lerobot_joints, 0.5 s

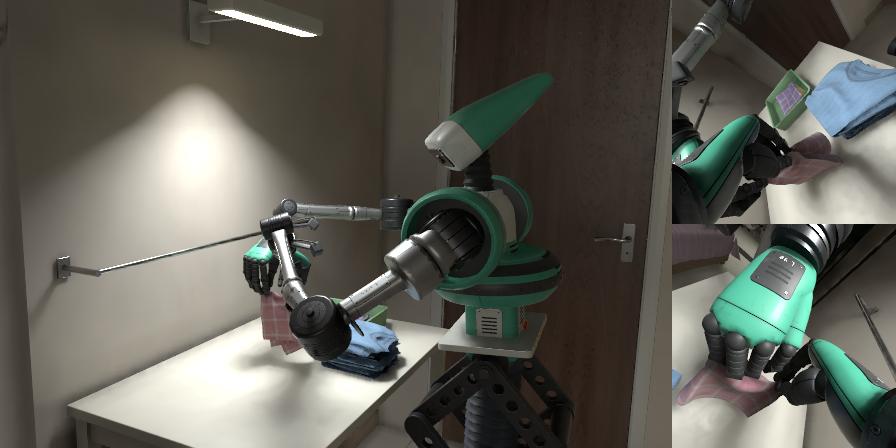R joints 87 19 -80 69 105 -64 -43, 545 52 1011, 1 3 -100, 6 100 3, 0, tips 15 40 124, 22 51 126, 7 50 126, -12 47 122, -28 49 109. L joints 50 34 -38 108 -102 82 135, 464 53 1011, 22 -5 -98, 6 100 -4, 0, tips 13 -43 124, 18 -57 125, 2 -50 125, -12 -47 122, -28 -49 110. Torso joints 294. Base. Camera -242 1321 1414, 42 -90 -15, -91 -42 1
{"right_j1.pos": 86.7, "right_j2.pos": 18.9, "right_j3.pos": -80.0, "right_j4.pos": 69.1, "right_j5.pos": 105.5, "right_j6.pos": -63.8, "right_j7.pos": -42.6, "right_grip.pos": 0, "right_thumb_x.pos": 15.1, "right_thumb_y.pos": 40.2, "right_thumb_z.pos": 124.2, "right_index_x.pos": 22.1, "right_index_y.pos": 50.8, "right_index_z.pos": 125.8, "right_middle_x.pos": 6.8, "right_middle_y.pos": 50.2, "right_middle_z.pos": 125.7, "right_ring_x.pos": -12.3, "right_ring_y.pos": 46.9, "right_ring_z.pos": 121.8, "right_little_x.pos": -27.9, "right_little_y.pos": 48.7, "right_little_z.pos": 109.2, "left_j1.pos": 49.9, "left_j2.pos": 34.0, "left_j3.pos": -37.9, "left_j4.pos": 107.6, "left_j5.pos": -102.3, "left_j6.pos": 82.3, "left_j7.pos": 134.7, "left_grip.pos": 0, "left_thumb_x.pos": 13.2, "left_thumb_y.pos": -42.7, "left_thumb_z.pos": 124.3, "left_index_x.pos": 18.5, "left_index_y.pos": -56.9, "left_index_z.pos": 125.2, "left_middle_x.pos": 1.9, "left_middle_y.pos": -50.3, "left_middle_z.pos": 125.5, "left_ring_x.pos": -12.2, "left_ring_y.pos": -47.2, "left_ring_z.pos": 121.9, "left_little_x.pos": -27.5, "left_little_y.pos": -49.3, "left_little_z.pos": 109.7, "t1.pos": 294.0, "forward.pos": 0.0, "left.pos": 0.0, "turn_left.pos": 0.0}

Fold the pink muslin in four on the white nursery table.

{"right_j1.pos": 84.6, "right_j2.pos": 29.4, "right_j3.pos": -79.1, "right_j4.pos": 74.4, "right_j5.pos": 107.8, "right_j6.pos": -65.5, "right_j7.pos": -48.2, "right_grip.pos": 0, "right_thumb_x.pos": 20.4, "right_thumb_y.pos": 78.5, "right_thumb_z.pos": 102.3, "right_index_x.pos": 18.7, "right_index_y.pos": 29.1, "right_index_z.pos": 114.5, "right_middle_x.pos": 4.8, "right_middle_y.pos": 37.9, "right_middle_z.pos": 119.4, "right_ring_x.pos": -12.3, "right_ring_y.pos": 47.1, "right_ring_z.pos": 121.8, "right_little_x.pos": -27.9, "right_little_y.pos": 49.4, "right_little_z.pos": 109.1, "left_j1.pos": 52.9, "left_j2.pos": 24.4, "left_j3.pos": -44.9, "left_j4.pos": 103.7, "left_j5.pos": -109.9, "left_j6.pos": 79.6, "left_j7.pos": 140.1, "left_grip.pos": 0, "left_thumb_x.pos": 20.1, "left_thumb_y.pos": -81.0, "left_thumb_z.pos": 101.7, "left_index_x.pos": 19.8, "left_index_y.pos": -35.5, "left_index_z.pos": 115.6, "left_middle_x.pos": 4.8, "left_middle_y.pos": -39.5, "left_middle_z.pos": 119.4, "left_ring_x.pos": -12.2, "left_ring_y.pos": -47.7, "left_ring_z.pos": 121.5, "left_little_x.pos": -27.6, "left_little_y.pos": -49.2, "left_little_z.pos": 109.7, "t1.pos": 294.6, "forward.pos": 0.0, "left.pos": 0.0, "turn_left.pos": 0.0}
